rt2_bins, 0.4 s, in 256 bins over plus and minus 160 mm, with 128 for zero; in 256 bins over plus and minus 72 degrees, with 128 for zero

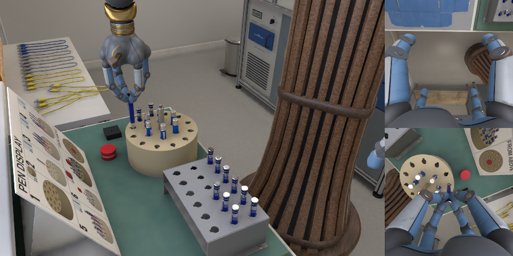R 575 -435 1021, 0 0 -100, -32 -95 0, 9, tips 0 -14 178, 13 0 178, 0 15 178, -16 -1 178. L 701 293 1149, 0 0 -100, 20 -98 0, 195, tips 0 110 179, 110 0 179, 0 -110 179, -110 0 179. Camera 1229 142 1482, -72 -41 -56, -50 87 1

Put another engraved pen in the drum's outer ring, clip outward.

0 127 127 90 128 128 128 255 128 128 128 128 128 128 128 128 128 128 128 128 128 128 128 128 128 128 0 128 128 128 128 128 128 128 128 128 128 128 128
